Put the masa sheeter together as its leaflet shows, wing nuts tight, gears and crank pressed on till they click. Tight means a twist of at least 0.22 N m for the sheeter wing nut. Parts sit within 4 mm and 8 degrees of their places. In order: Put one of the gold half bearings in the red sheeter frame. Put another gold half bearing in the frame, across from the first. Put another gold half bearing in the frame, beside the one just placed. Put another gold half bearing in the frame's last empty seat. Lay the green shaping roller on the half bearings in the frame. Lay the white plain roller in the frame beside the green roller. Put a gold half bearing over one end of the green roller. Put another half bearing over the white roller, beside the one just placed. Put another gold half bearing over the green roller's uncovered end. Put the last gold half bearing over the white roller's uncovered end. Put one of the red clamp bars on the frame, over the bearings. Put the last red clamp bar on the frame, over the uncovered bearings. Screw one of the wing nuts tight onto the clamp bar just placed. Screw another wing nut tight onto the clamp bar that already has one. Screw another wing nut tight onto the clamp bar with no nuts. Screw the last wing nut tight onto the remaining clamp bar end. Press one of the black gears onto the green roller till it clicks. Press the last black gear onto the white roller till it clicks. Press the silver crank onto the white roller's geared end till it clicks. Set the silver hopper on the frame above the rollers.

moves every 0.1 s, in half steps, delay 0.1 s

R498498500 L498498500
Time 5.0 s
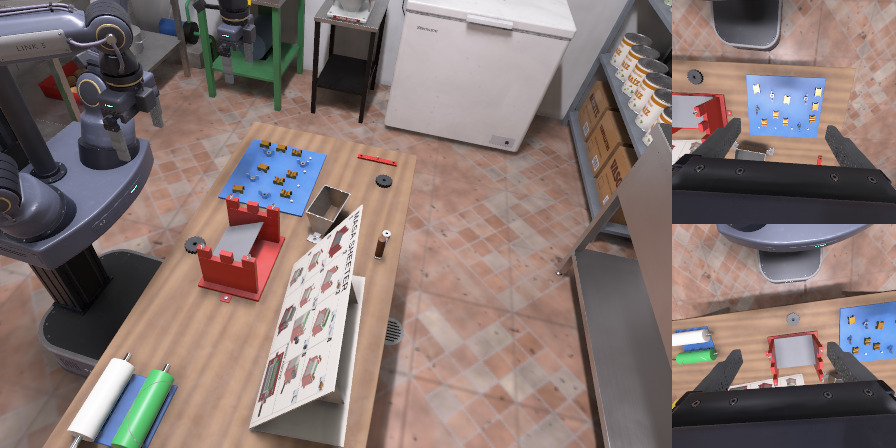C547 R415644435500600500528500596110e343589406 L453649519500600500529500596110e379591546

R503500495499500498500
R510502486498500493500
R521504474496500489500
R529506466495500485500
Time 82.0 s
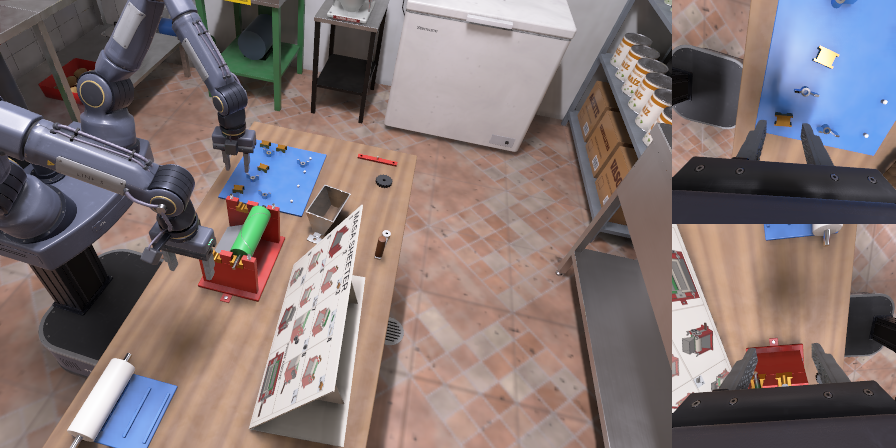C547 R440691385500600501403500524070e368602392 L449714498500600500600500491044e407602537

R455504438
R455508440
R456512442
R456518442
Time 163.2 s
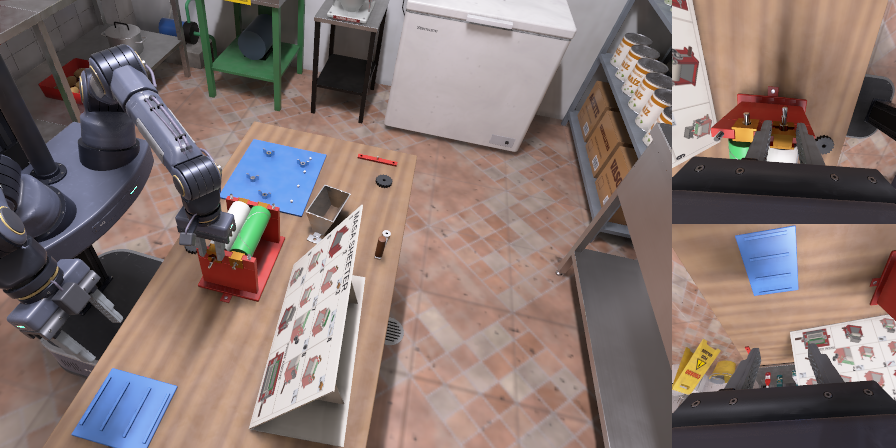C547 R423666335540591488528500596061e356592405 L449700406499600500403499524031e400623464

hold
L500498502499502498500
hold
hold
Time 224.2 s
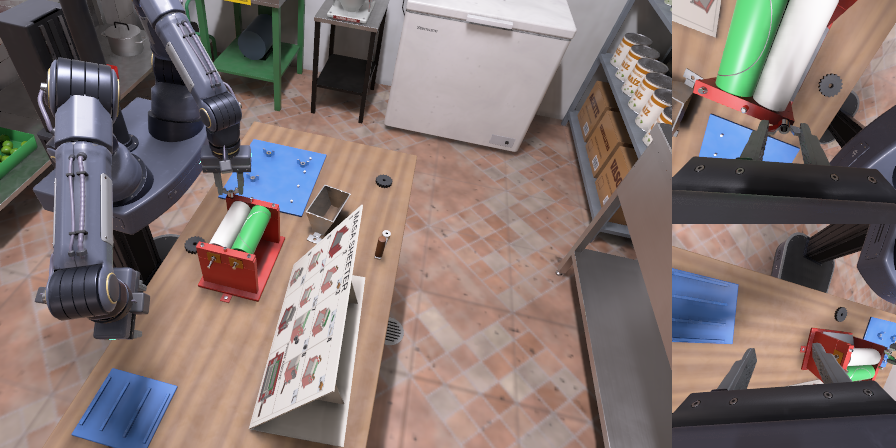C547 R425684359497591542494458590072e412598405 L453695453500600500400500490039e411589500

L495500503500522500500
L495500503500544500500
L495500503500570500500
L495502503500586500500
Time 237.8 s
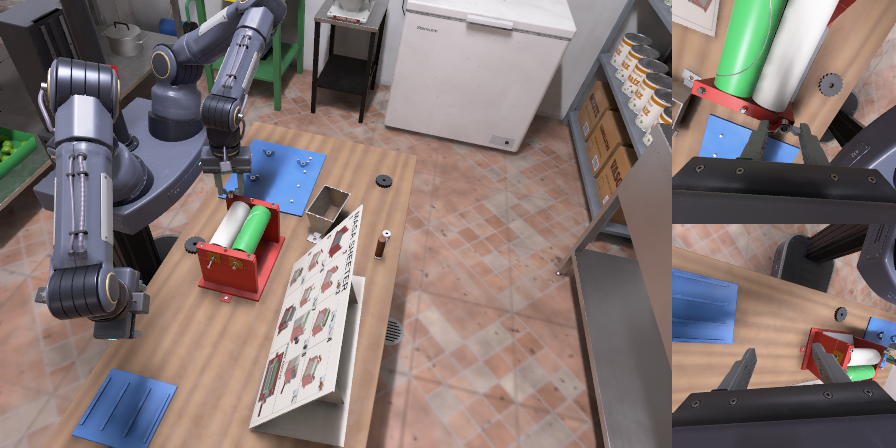C547 R425684359497591542494458590072e412598405 L452695453500600500400500491046e468609525

hold
L499500504
L499500504500496500500
L500498502500478500500
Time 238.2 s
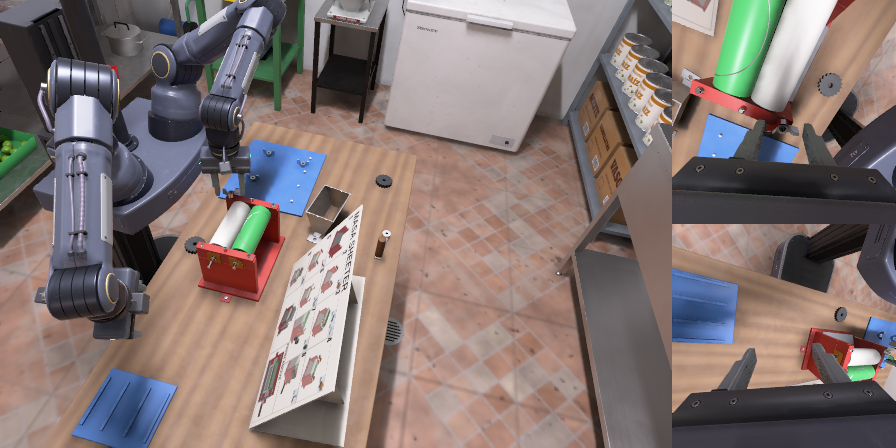C547 R425684359497591542494458590072e412598405 L452695453500600500401500489049e468608525

L500498502500456500500
L500498502500428500500
L499498504500406498500e481482495
L500498502499396498500e479478495
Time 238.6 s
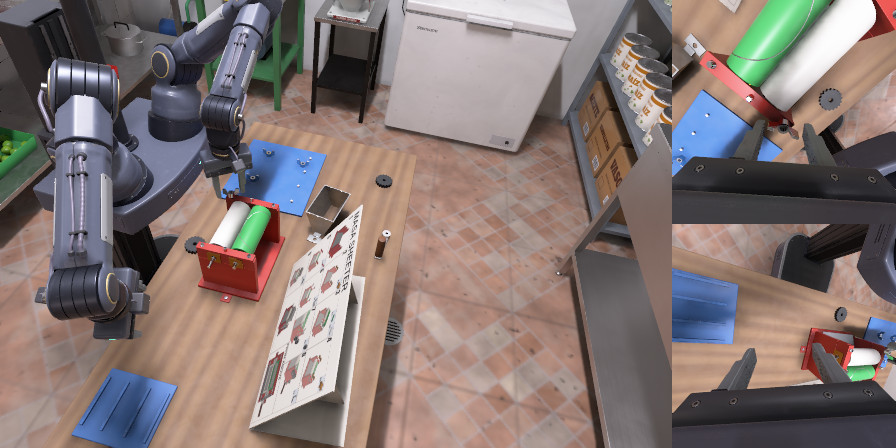C547 R425684359497591542494458590072e412598405 L452695453500600500418500443049e465605524

L499500504500396500500
L498498501500396500500
L498498501500394500500
L500498502498394500500
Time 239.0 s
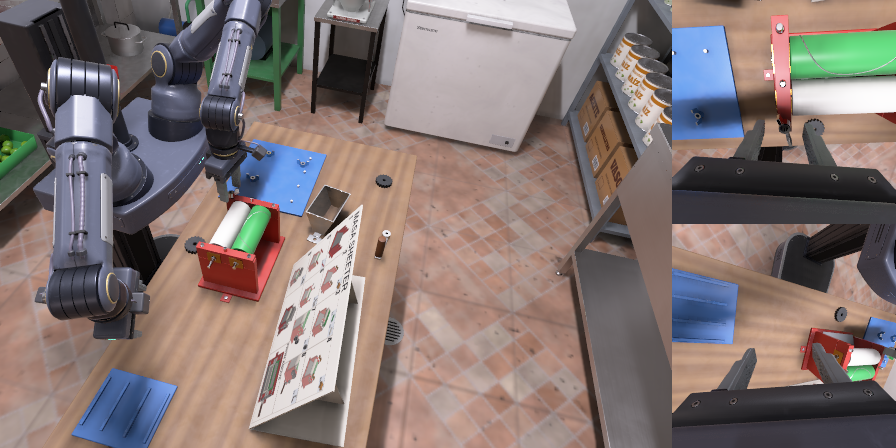C547 R425684359497591542494458590072e412598405 L452695453500600500482500402049e459600522

L499498504500394500500
L499498504500396500500
L500498502500394500500
L498500501500396500500
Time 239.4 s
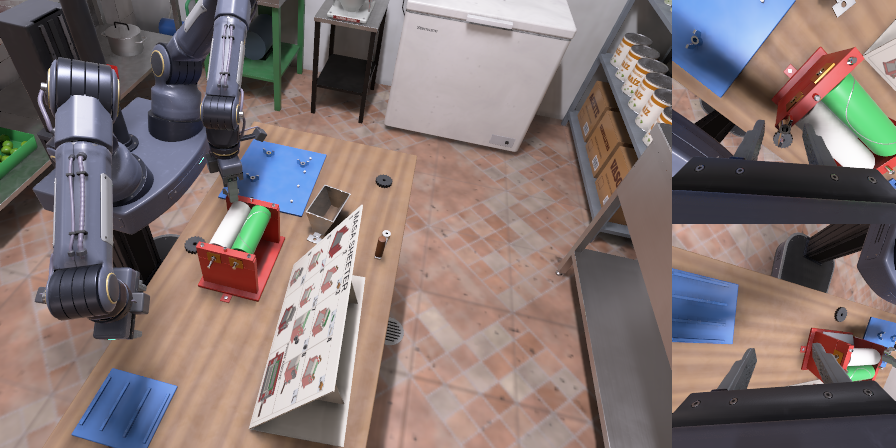C547 R425684359497591542494458590072e412598405 L453695453500600500557500418049e452595520

L498500501500396500500
L499498504500396500500
L499498504500394500500
L498498501500394500500
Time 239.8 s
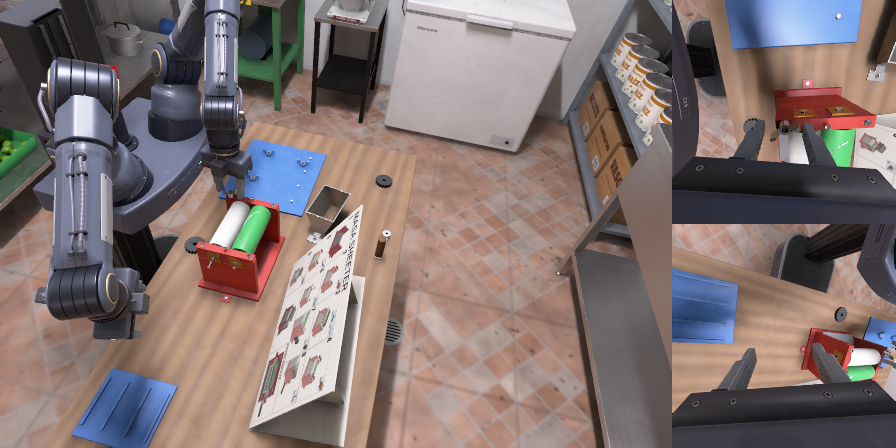C547 R425684359497591542494458590072e412598405 L453695453500600500598500482049e445592517

L498498501500394500500
L500498502500396500500
L500498502500396500500
L500498502500396500500
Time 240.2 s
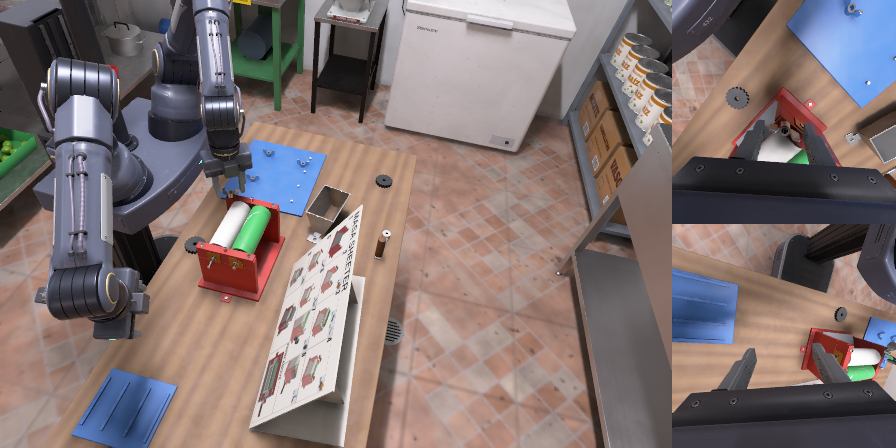C547 R425684359497591542494458590072e412598405 L453695453500600500582500557049e438589514

L498498501500396500500
L497500503500398500500
L499500504500396498500
L499500504500396498500
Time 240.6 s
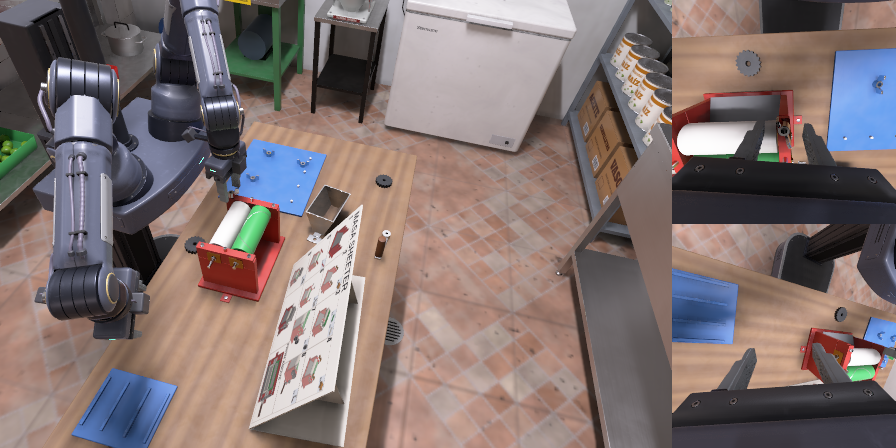C547 R425684359497591542494458590072e412598405 L452695453500600500517500599049e430588510

L498498501500398500500
L500498502498396500500
L500500502498394500500
L499500504500394500500
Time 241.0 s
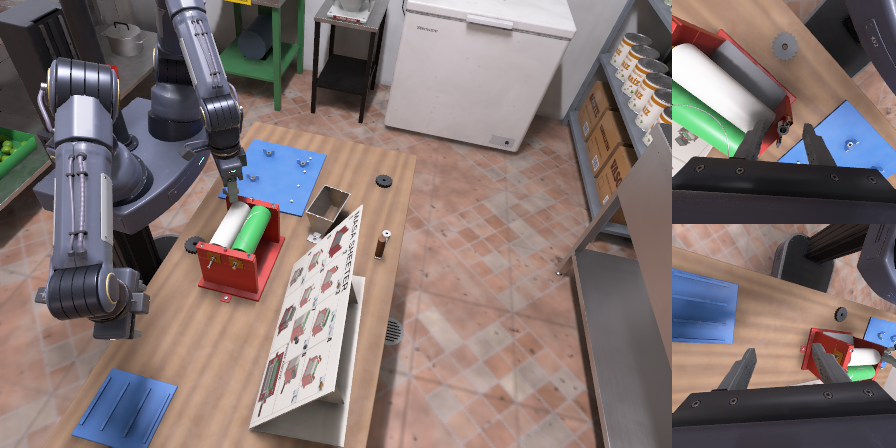C547 R425684359497591542494458590072e412598405 L452695453500600500443500582049e423587506

L499498504500396500500
L500498502500398500500
L498498501500400500500
L500498502500416500500
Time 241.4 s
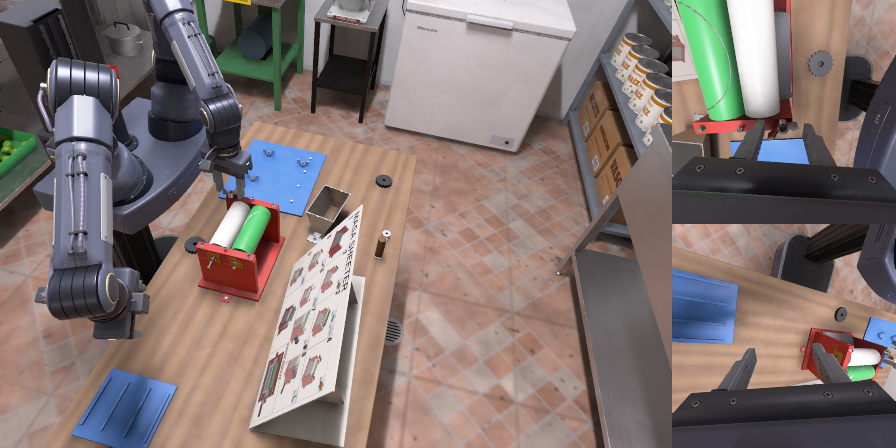C547 R425684359497591542494458590072e412598405 L452695453500600500402500518049e414588502

L499498504500442500500
L500498502500466500500
L498500501
hold
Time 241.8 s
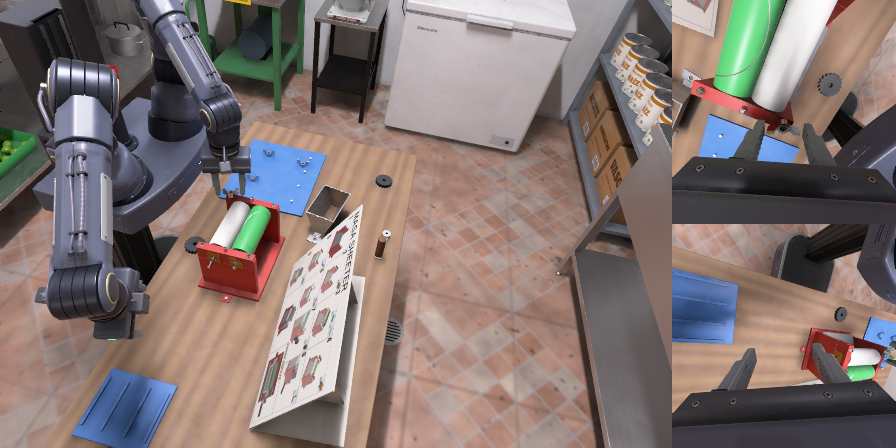C547 R425684359497591542494458590072e412598405 L452695453500600500400500490049e411589500

L499500504500502498479
hold
L498498501498500500500
hold
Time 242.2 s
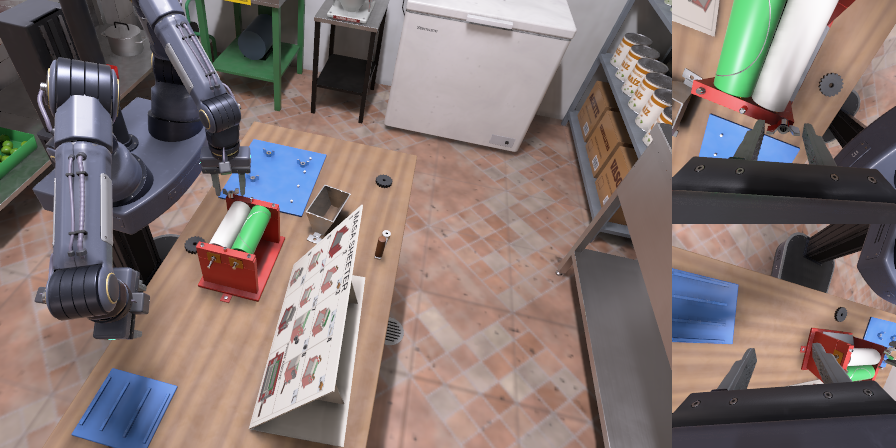C547 R425684359497591542494458590072e412598405 L453695453501600500400500491040e411589500

L497498503
hold
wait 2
L497498503500516500500
L495498503500536500500
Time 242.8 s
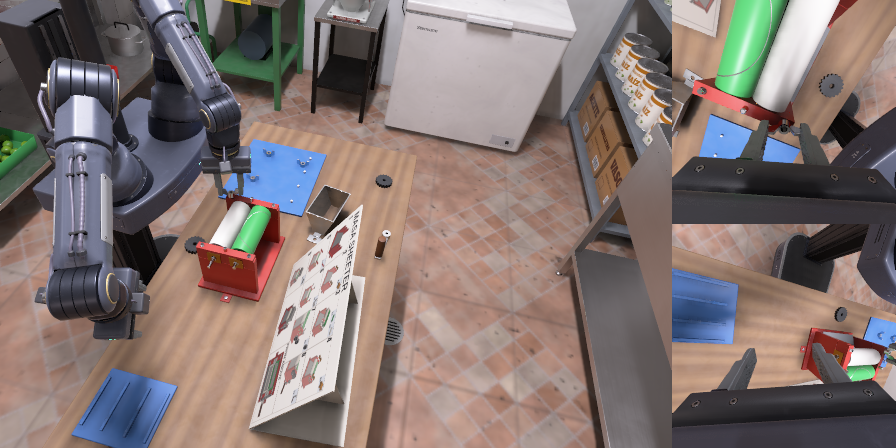C547 R425684359497591542494458590072e412598405 L453695453501600500400501492039e412589500

L495498503500558500500
L495498503502572500500
L495498503502580500500
L495498503500582500500
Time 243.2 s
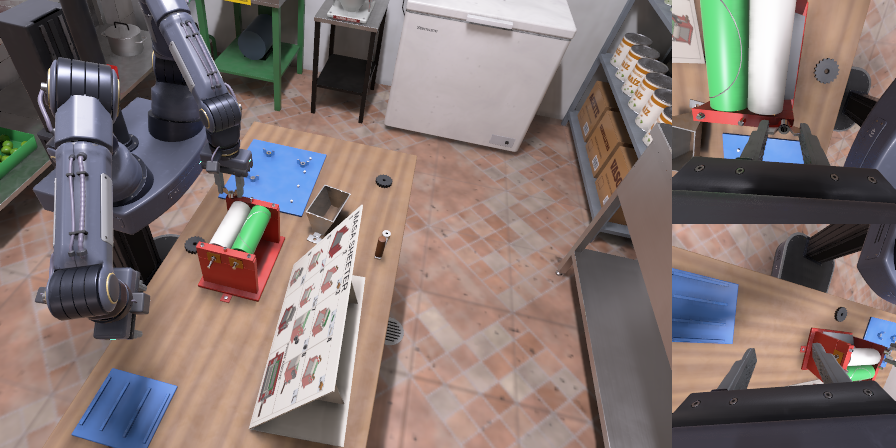C547 R425684359497591542494458590072e412598405 L453695453501600500406500535039e417588503

L495498503500582502500
L495498503500580502500
L495498503500582500500
L495498503500582500500
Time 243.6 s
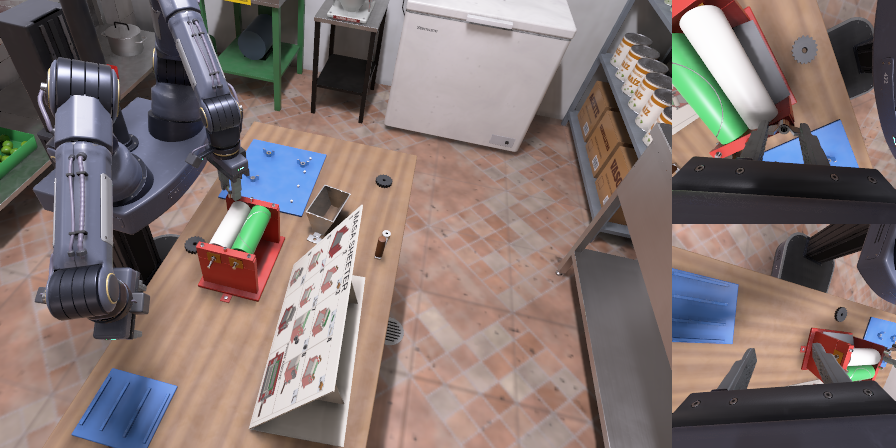C547 R425684359497591542494458590072e412598405 L453695453500600500443500582039e423587507

L495498503502580500500
L495498505502580500500
L495498505501584502500
L495498505501582502500
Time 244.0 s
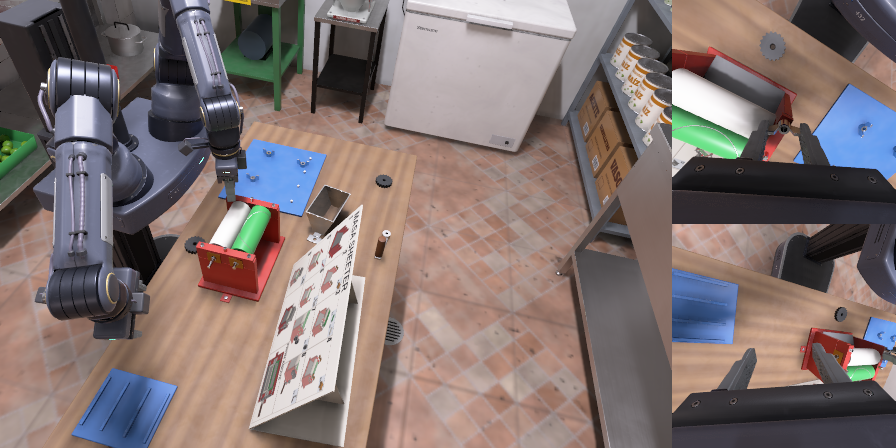C547 R425684359497591542494458590072e412598405 L453695453501600500499500600039e429587510

L495498505502580500500
L495498505502580500500
L495498505502582500500
L495498505502580500500
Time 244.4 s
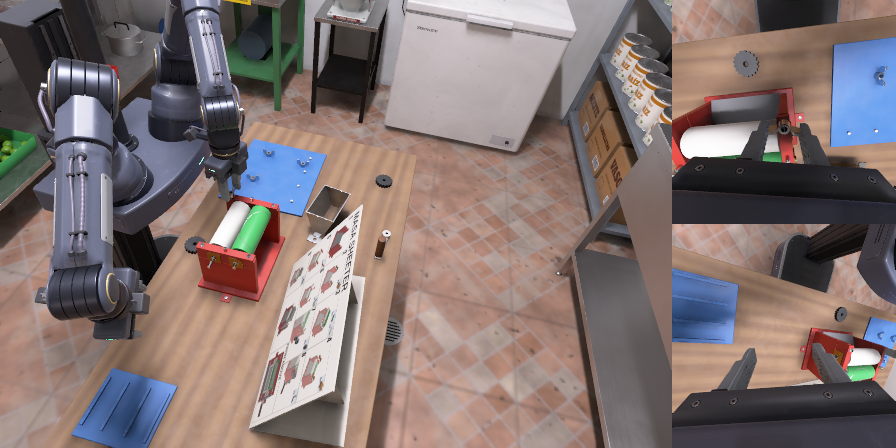C547 R425684359497591542494458590072e412598405 L453695453500600500556500583039e435588513

L495498505502580500500
L495498505502582500500
L495498505502582500500
L495498505502582500500
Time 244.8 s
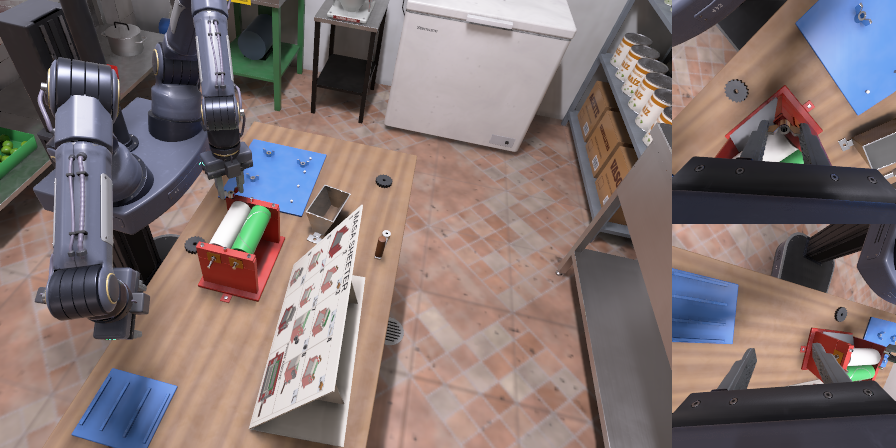C547 R425684359497591542494458590072e412598405 L453695453500600499593500538039e441590515

L495498505502582500500
L497498505502580499500
L497498505502582499500
L497498505500582500500
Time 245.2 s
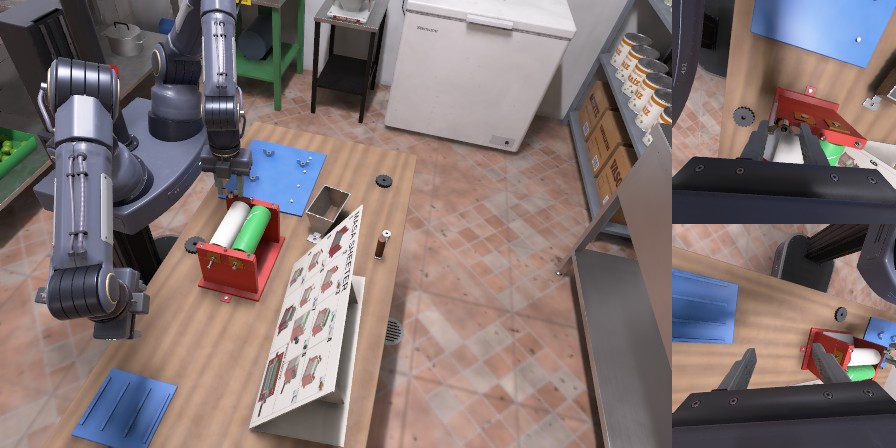C547 R425684359497591542494458590072e412598405 L453695452500600500598500479039e446592517

L497498505500582500500
L497498505500582500500
L497498505500582500500
L497498505500582500500
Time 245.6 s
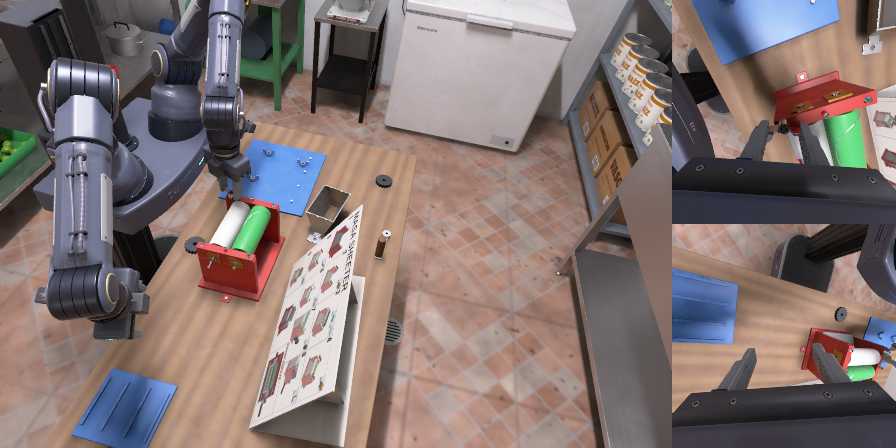C547 R425684359497591542494458590072e412598405 L453695453500600500569500428039e452595520

L497498505500582500500
L497498505500580500500
L497498503500582500500
L497498503500582500500
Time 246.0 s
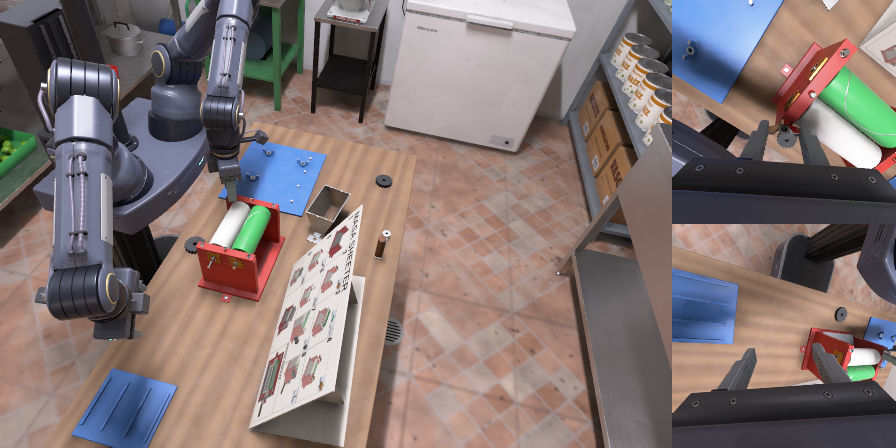C547 R425684359497591542494458590072e412598405 L453695453500600500516500401039e457598521

L497498503500580500500
L497498503500582500500
L497498503500580500500
L497498503500582500500
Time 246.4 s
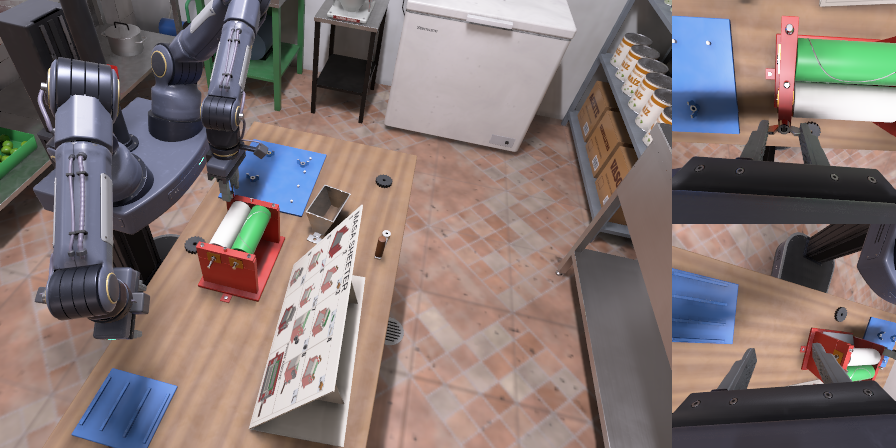C547 R425684359497591542494458590072e412598405 L453696453500600500457500410039e462602523

L497500503500582500500
L497500503500582500500
L497500503500582500500
L497500503500580500500
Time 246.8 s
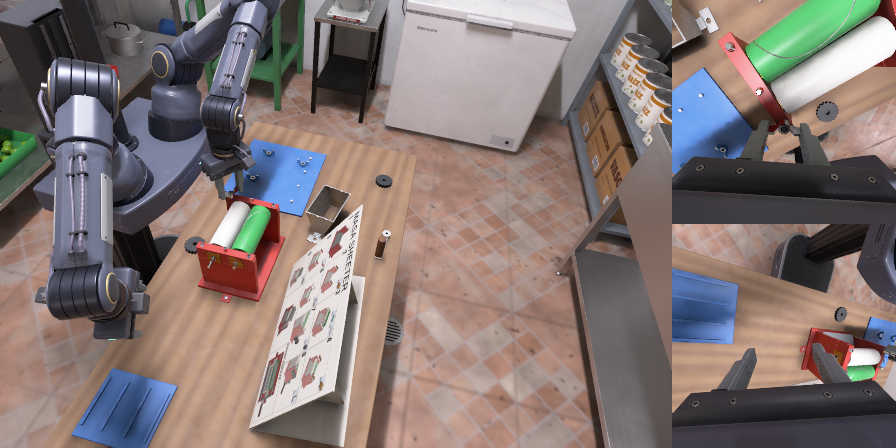C547 R425684359497591542494458590072e412598405 L453696453500600500414500449039e466606524

L497500503500564500500
L497500503500546500500
L497500503500526500500
hold
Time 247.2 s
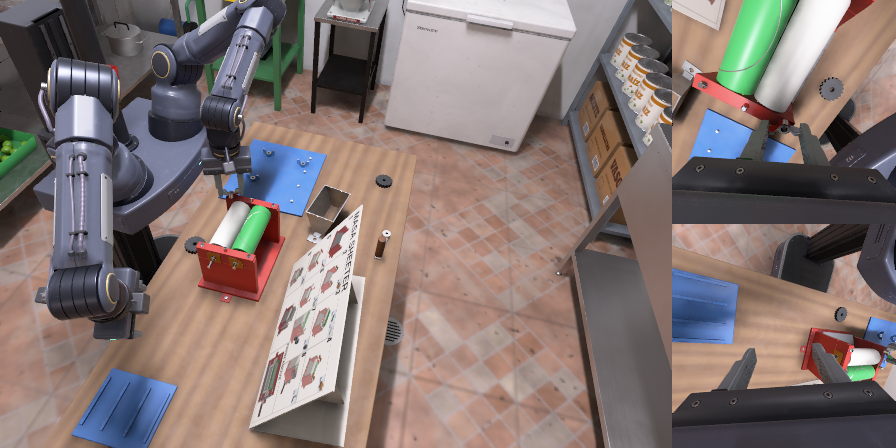C547 R425684359497591542494458590072e412598405 L453696453500600500401500488039e468609524

hold
L497500503500502500515
L497500503500502500510
hold
hold
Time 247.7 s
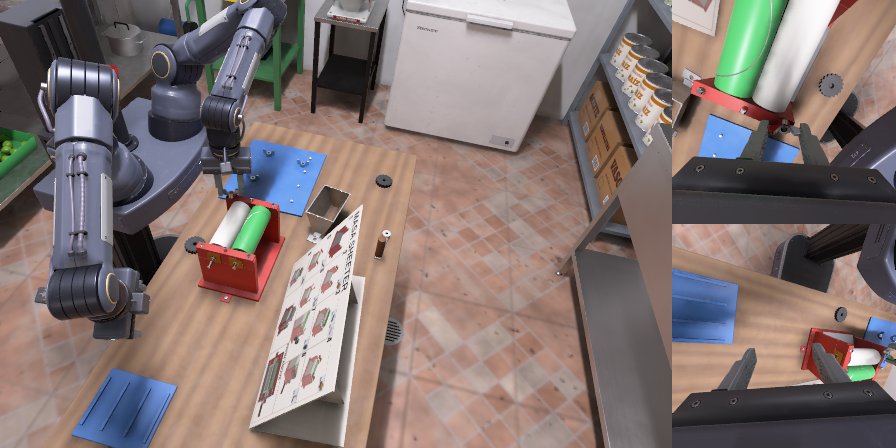C547 R425684359497591542494458590072e412598405 L452696453500600500400500490048e468609524

L498498501500496500500
L498498501500478500500
L500498502498456500500
L500498502498428500500
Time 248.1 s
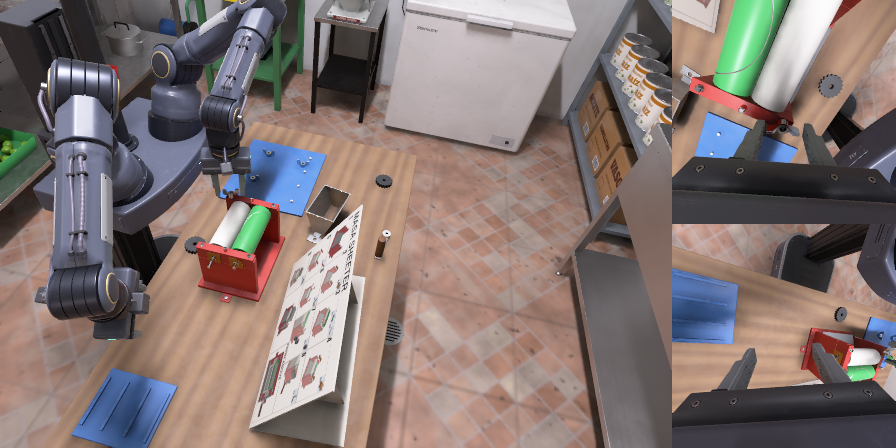C547 R425684359497591542494458590072e412598405 L452696453500600500402500479049e467608524

L499498504500406500500
L500498502500398500500e477480492
L500498502500396500500e477480492
L500498502500394500500e475478492
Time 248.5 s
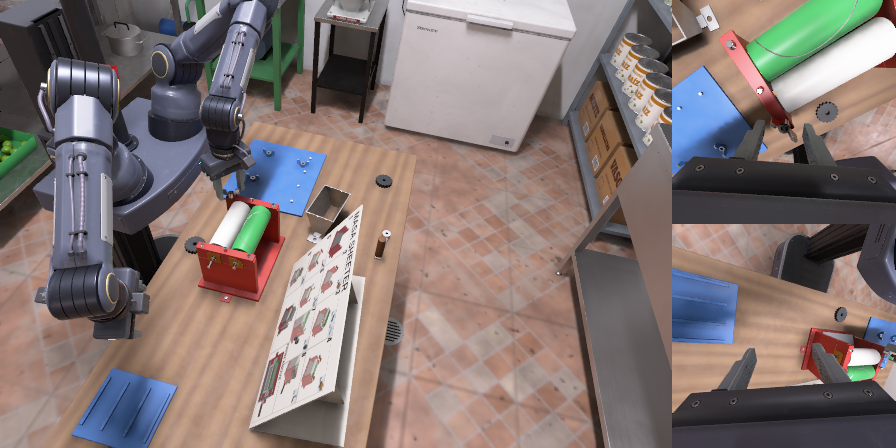C547 R425684359497591542494458590072e412598405 L452696453500600500438500422049e462603523

L498498501500396500500
L497498503500394500500
L499498504500396500500
L499498504500394500500
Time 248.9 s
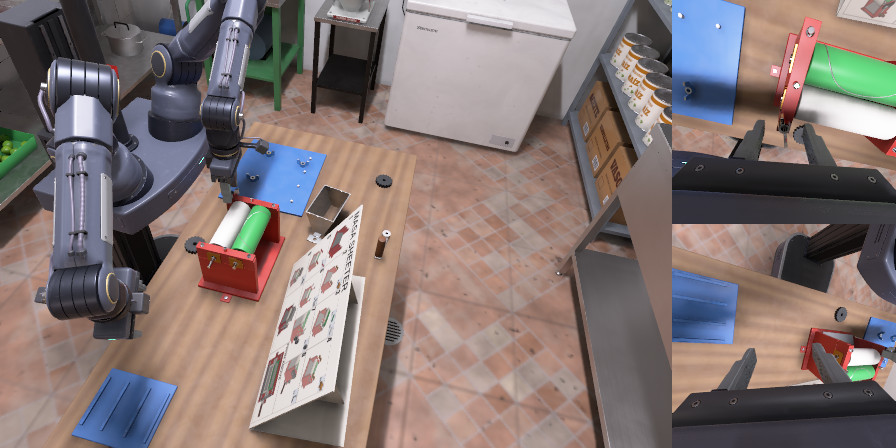C547 R425684359497591542494458590072e412598405 L452695453500600500511500401049e456598521

L500498502500394500500
L498498501500394500500
L498498501500396500500
L499498504500396500500
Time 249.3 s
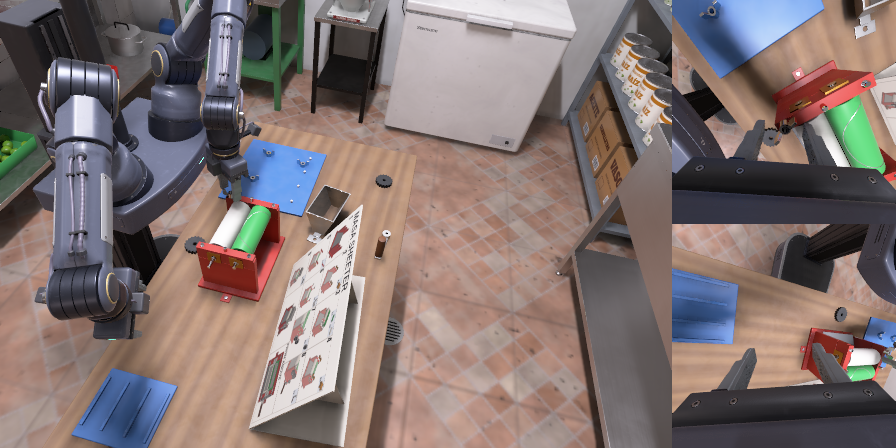C547 R425684359497591542494458590072e412598405 L452696453500600500578500438049e449593519

L500498502500396500500
L497500503500398500500
L498500501500396500500
L500498502500394500500
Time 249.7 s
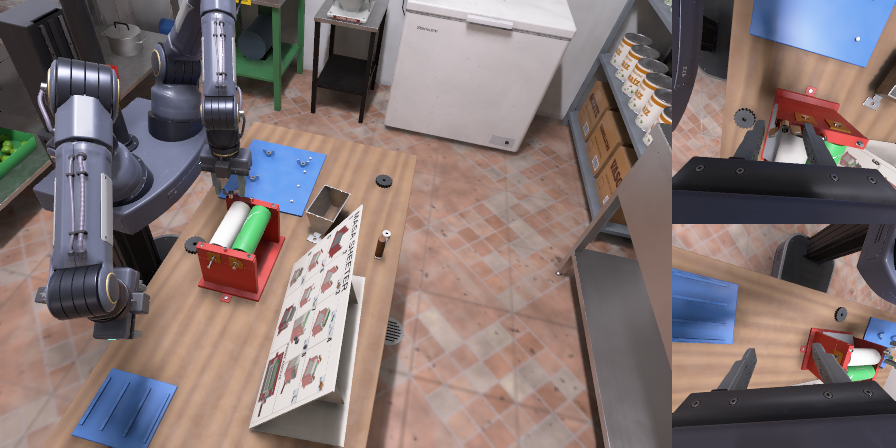C547 R425684359497591542494458590072e412598405 L452696453500600500599500511049e442590516

L500498502500394500500
L499498504500396500500
L499498504500396500500
L497498503500394500500
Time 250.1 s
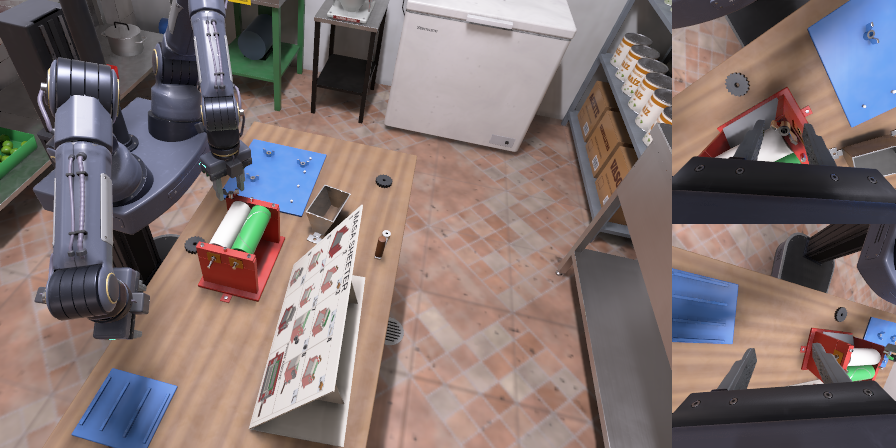C547 R425684359497591542494458590072e412598405 L453696453500600500562500578049e435588512

L498500501500396500500
L500500502500396500500
L500498502500394500500
L498498501500396500500
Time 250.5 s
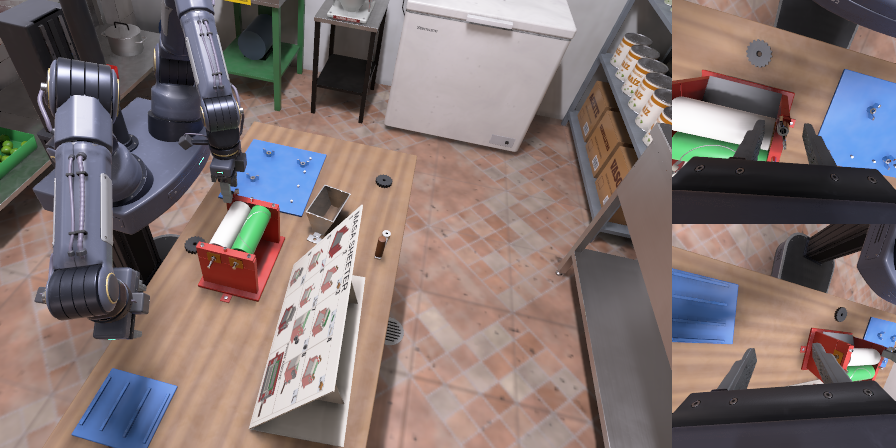C547 R425684359497591542494458590072e412598405 L452696453499600500489500599049e427587508

L498498501500396498500
L500498502500396498500
L499498504498396500500
L499500504498394500500
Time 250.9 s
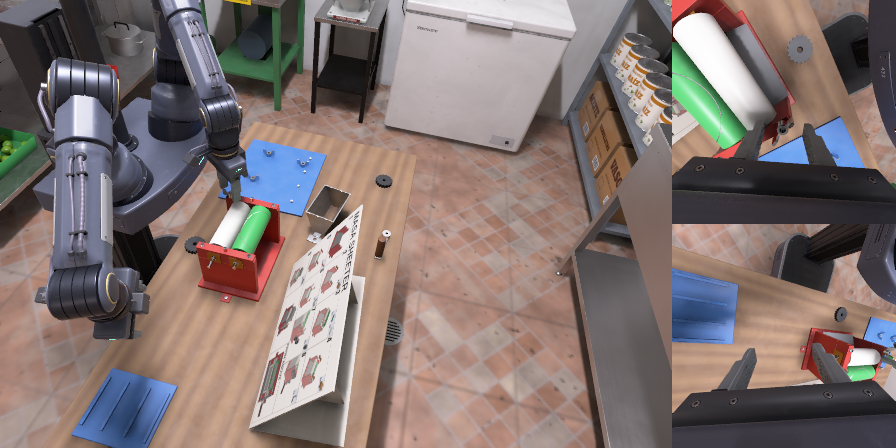C547 R425684359497591542494458590072e412598405 L452695453500600500421500562049e418587504

L500500502500400500500
L500498502500418500500
L500498502500440500500
L499498504500468500500
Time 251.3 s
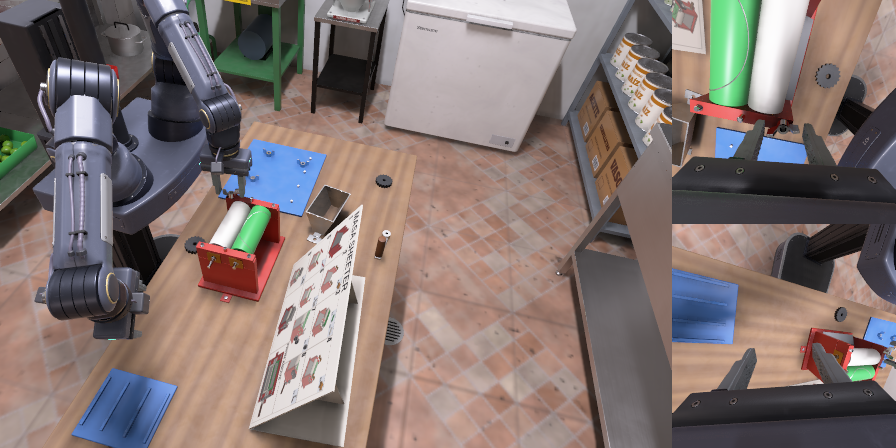C547 R425684359497591542494458590072e412598405 L452695453500600500400500499049e412589500

hold
hold
L498500501500500500479
hold
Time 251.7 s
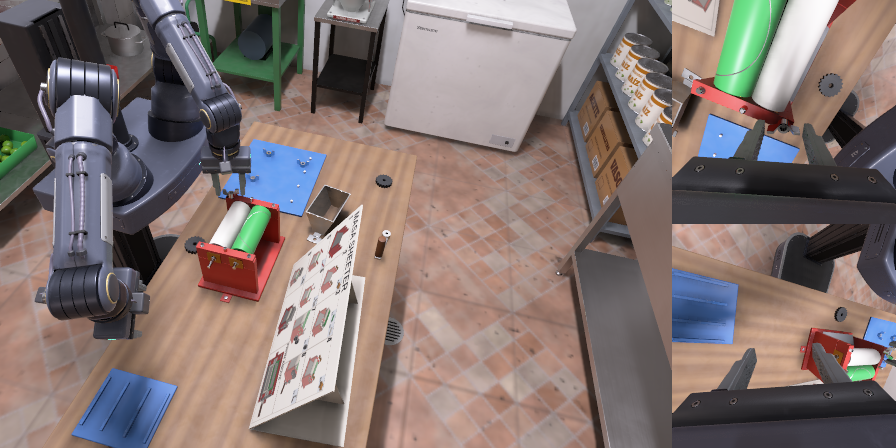C547 R425684359497591542494458590072e412598405 L452695453500600500400500490049e411589500

hold
L499498504
hold
hold
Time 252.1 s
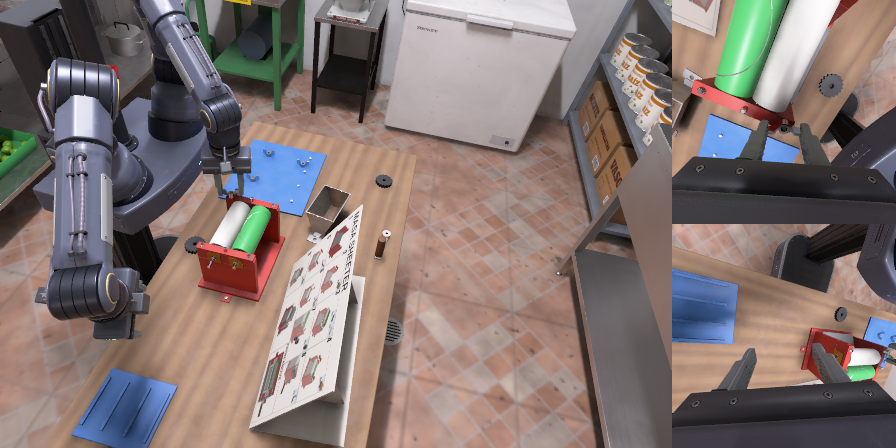C547 R425684359497591542494458590072e412598405 L453695453500600500400500490039e411589500

hold
hold
L497498503500514500500
L497498503500526500500
L497498503500530500500
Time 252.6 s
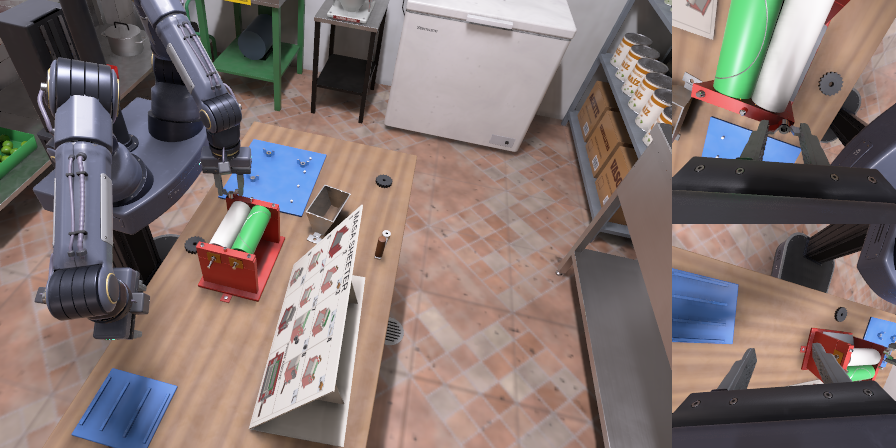C547 R425684359497591542494458590072e412598405 L453695453500600500400500499039e412589501

L497498503500530500500
L497498503500524500500
L500498502500496500500
hold
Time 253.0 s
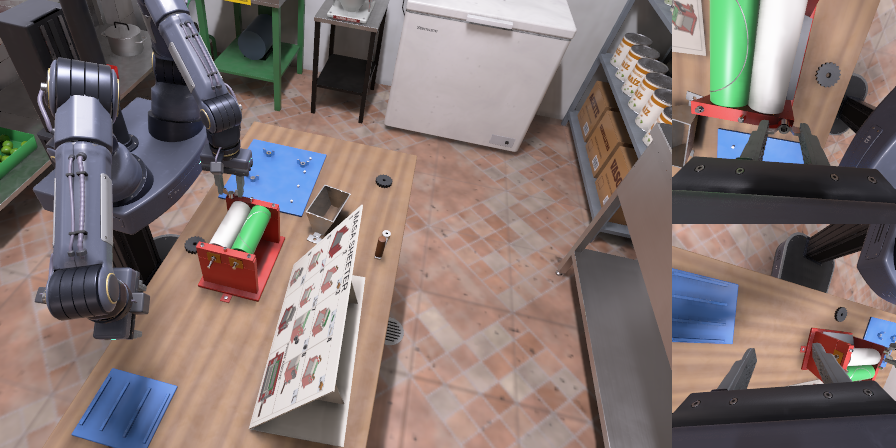C547 R425684359497591542494458590072e412598405 L453695453500600500401500511039e414588501

hold
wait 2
L500498502500506500500
L500498502500512500500
L498498501500520500500
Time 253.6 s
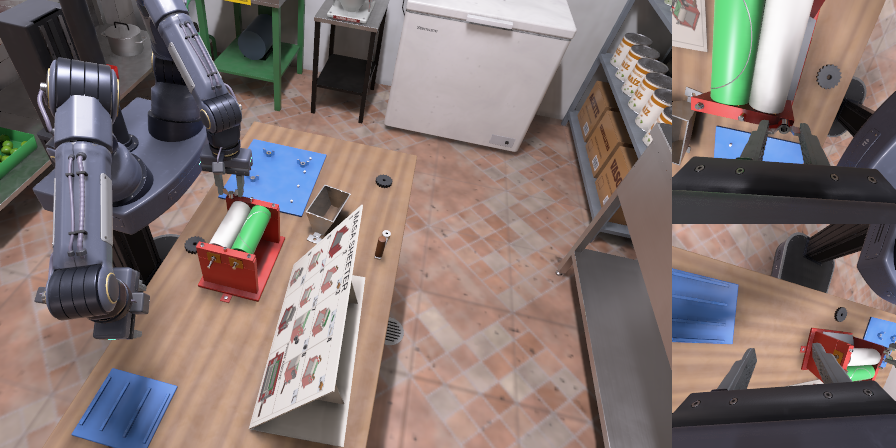C547 R425684359497591542494458590072e412598405 L453695453500600500401500511039e414588501

L498498501500524500500
L498498501500520500500
L498498501500514500500
L500498502500496500500
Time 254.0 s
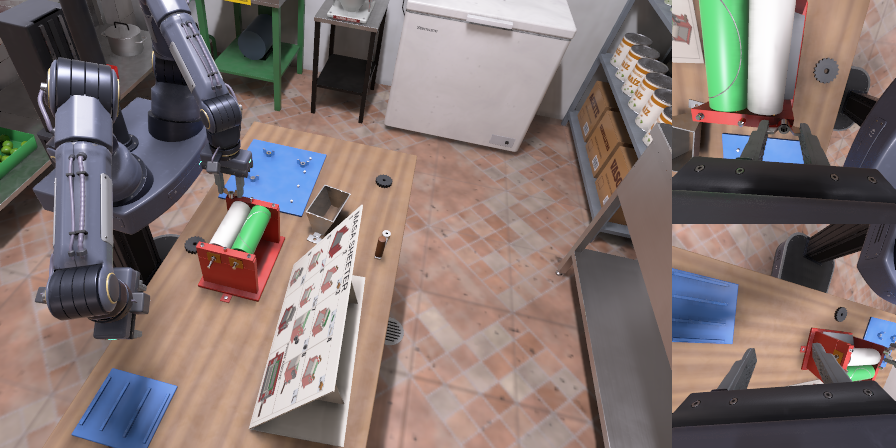C547 R425684359497591542494458590072e412598405 L453695453500600500403500524039e415588502

hold
hold
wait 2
L498498501500500500500
L498498501500504500500
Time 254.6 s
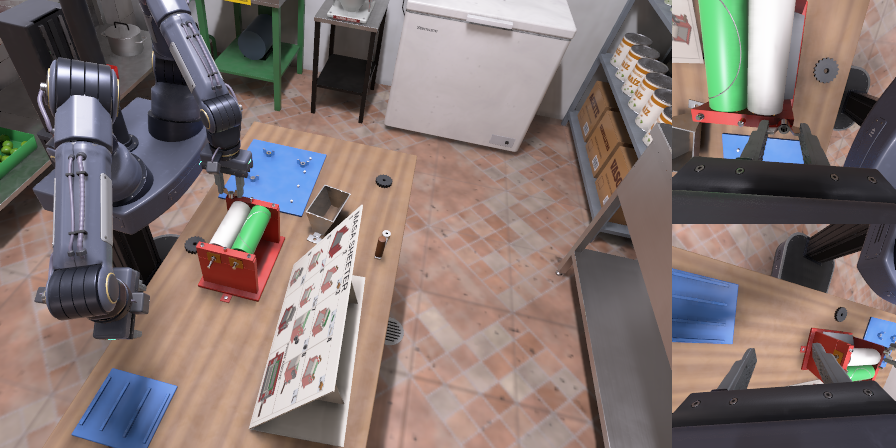C547 R425684359497591542494458590072e412598405 L453695453500600500402500522039e415588502

L498498501500506500500
L498498501500508500500
L498498501498508500500
L498498501498508500500
